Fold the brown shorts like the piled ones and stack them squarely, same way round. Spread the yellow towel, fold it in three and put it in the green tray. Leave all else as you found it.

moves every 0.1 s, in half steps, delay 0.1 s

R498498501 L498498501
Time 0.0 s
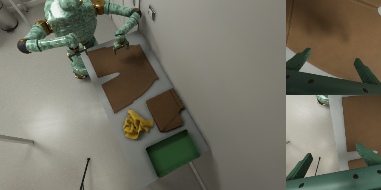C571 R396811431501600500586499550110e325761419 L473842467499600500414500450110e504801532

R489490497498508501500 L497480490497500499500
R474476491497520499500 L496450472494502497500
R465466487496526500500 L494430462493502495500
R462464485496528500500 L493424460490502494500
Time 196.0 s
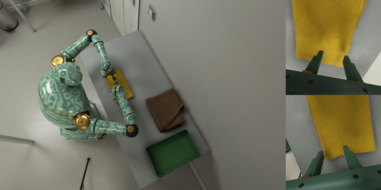C571 R471849363494599513591500542050e498791288 L450849409494599513409500458051e419794468

R500500500
R503502501 L498502501
R503504501 L498506501
R504508502 L499512498
R506512503 L498514497
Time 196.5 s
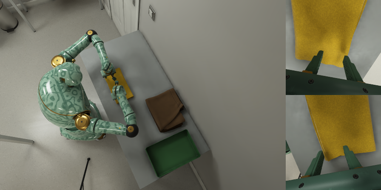C571 R472849363494599513591500542050e498792288 L450850410495599512409500458051e419795468

R505516502 L497518499
R502518499 L498520501
R500522500 L497522499e500524500
R498522501 L499520498e502524499
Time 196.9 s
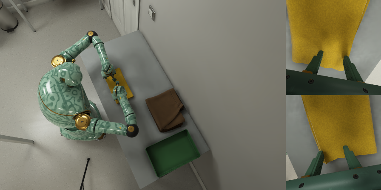C571 R473853364494599513591500542050e498794289 L450854410494599513409500458051e419799468

R498518501 L499516498
R499516498 L500514500
R499514498 L498510501500500500497
R499510498 L497508499500500500496
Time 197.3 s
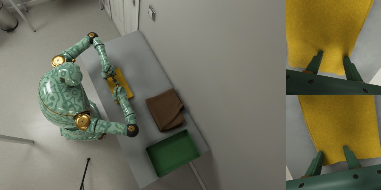C571 R473857364494599513591500542049e499796289 L450858409494599512409500458051e420802468

R499506498 L500504500500500500509
L500502500
hold
hold
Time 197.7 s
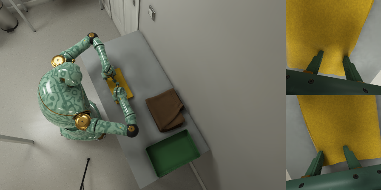C571 R473858364494599513591500542049e499797289 L450858409495599512409500458050e420802468

hold
hold
R500504500500500500496 L500502500500500500495
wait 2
R499504498500500500497
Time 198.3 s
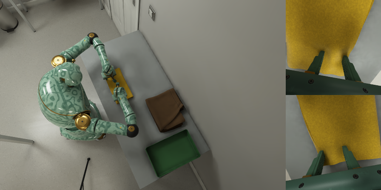C571 R473858364494599513591500542046e499797289 L450858409495599512409500458045e420802468

R499504498500500500494 L500502500500500500494
hold
hold
hold
R500502500498500501495 L497504499501500502495
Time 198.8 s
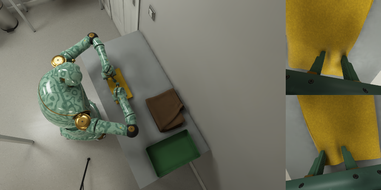C571 R473858364495599513591499541040e499797289 L450858409495599512409500458040e420802468

hold
hold
hold
R500504500500500500494 L500504500500500500494
